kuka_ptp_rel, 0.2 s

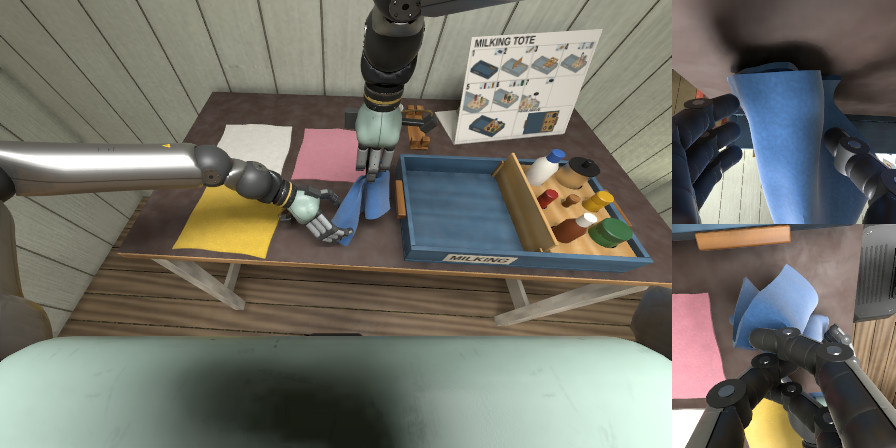R joints 129 19 -115 106 -69 32 -2, 485 -72 1001, -2 0 -100, -100 6 2, 0, tips 0 4 143, 23 -15 139, 0 16 152, -23 -15 139. L joints 89 47 -111 117 -22 9 -24, 452 -15 860, 0 -79 -61, 100 -2 3, 66, tips 0 41 145, 23 -42 146, 0 -42 146, -23 -42 146. Torso joints 654. Base. Head 0 58. Camera 124 1 1366, 53 0 -85, 0 -100 0

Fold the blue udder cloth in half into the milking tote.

L: PTP_REL {A1 -0.05, A2 -0.02, A3 -0.01, A4 -0.10, A5 0.02, A6 0.05, A7 -0.06}
L: GRIP(69.8)
L: SET_thumb({thumb_x 0.0, thumb_y 3.3, thumb_z 0.9})
L: SET_index({index_x 0.0, index_y -1.5, index_z 0.4})
L: SET_middle({middle_x 0.0, middle_y -1.8, middle_z 0.7})
L: SET_ring({ring_x 0.0, ring_y -1.9, ring_z 0.6})
